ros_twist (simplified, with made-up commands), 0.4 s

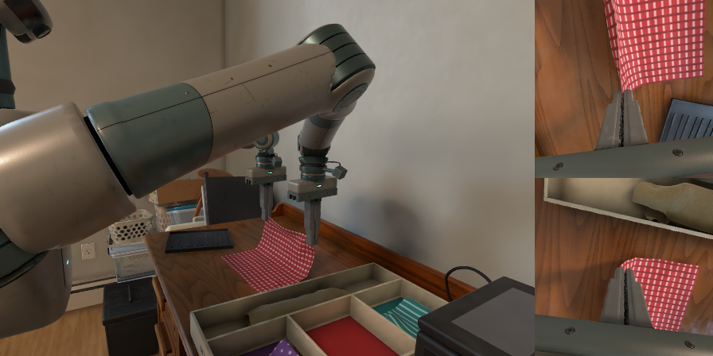R 674 15 113, 3 0 -100, -100 0 -3, 2. L 674 246 113, 3 1 -100, -100 0 -3, 2. Base. Camera 158 -584 423, 52 84 -18, 85 -52 2

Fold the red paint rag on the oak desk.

right_twist: {linear: {x: -0.119, y: 0.002, z: -0.003}, angular: {x: 0.00, y: -0.20, z: 0.01}}
right_gripper: {position: 0.000}
left_twist: {linear: {x: -0.118, y: 0.009, z: -0.005}, angular: {x: -0.02, y: -0.22, z: 0.00}}
left_gripper: {position: 0.000}
cmd_vel: {linear: {x: 0.000, y: 0.000}, angular: {z: 0.000}}
